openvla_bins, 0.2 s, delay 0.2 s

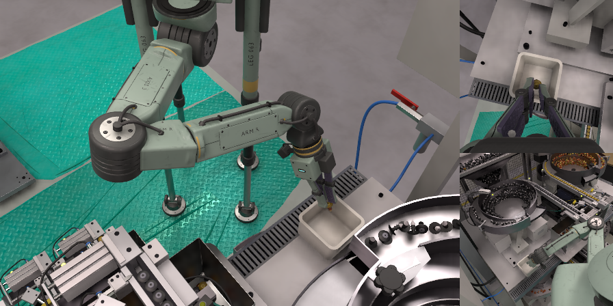R 217 104 1053, 33 77 54, -61 62 -50, 9. Camera 1029, 0 -60 -80

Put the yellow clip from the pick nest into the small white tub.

136 147 140 128 128 128 19
